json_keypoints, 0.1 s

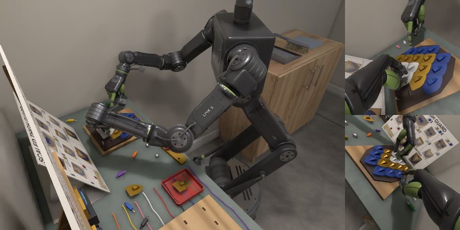R 552 -42 52, 5 9 -99, 51 85 10, 0, tips 33 78 94, 29 110 121, 5 40 64, -10 37 59, -22 38 55. L 572 149 49, -12 -14 -98, -57 82 -5, 5, tips 15 -35 123, 24 -55 125, 6 -57 125, -10 -43 56, -22 -42 51. Base. Camera 293 935 753, 0 -78 -63, -100 2 -2
{"right": {"points": [545.4, -53.2, 171.4, 546.8, -51.0, 51.0, 557.0, -33.9, 53.1], "thumb": [33.2, 77.9, 94.0], "index": [28.9, 110.0, 121.4], "middle": [5.4, 40.3, 63.6], "ring": [-9.9, 37.4, 58.9], "little": [-21.8, 37.9, 54.7]}, "left": {"points": [586.8, 166.5, 166.7, 565.2, 159.6, 48.2, 579.8, 138.8, 49.4], "thumb": [14.5, -35.4, 123.4], "index": [23.8, -54.9, 125.2], "middle": [5.7, -56.7, 124.9], "ring": [-9.9, -42.9, 55.7], "little": [-21.8, -42.0, 51.0]}, "base": [0.0, 0.0, 0.000]}

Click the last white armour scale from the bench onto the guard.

{"right": {"points": [545.6, -53.0, 171.2, 546.9, -50.9, 50.8, 557.1, -33.8, 52.9], "thumb": [33.0, 78.1, 94.3], "index": [28.8, 109.3, 121.3], "ring": [-10.0, 37.4, 58.8], "little": [-21.6, 38.0, 54.8]}, "left": {"points": [586.9, 166.6, 162.4, 566.8, 157.6, 44.0, 578.3, 141.2, 45.0], "thumb": [14.9, -46.1, 119.9], "index": [22.3, -50.0, 123.2], "middle": [5.5, -52.1, 122.9], "ring": [-10.0, -42.6, 55.6], "little": [-21.5, -42.1, 51.2]}, "base": [0.1, 0.0, 0.000]}
